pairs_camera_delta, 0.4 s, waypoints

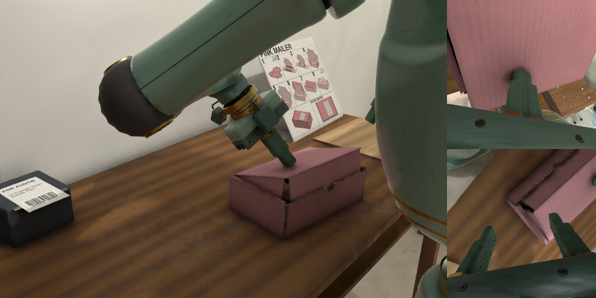R 315 -50 903, -42 86 29, -86 -28 -42, 70. L 118 19 870, 62 74 25, 67 -67 32, 0. Base. Camera 463, 0 -92 -38

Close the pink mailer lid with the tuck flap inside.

R: position x=+0 y=+0 z=+0 | L: position x=+3 y=+12 z=-3 rotation rx=-0.2 ry=+0.0 rz=+0.1 | base forward=+0 left=+0 turn_left=+0.0
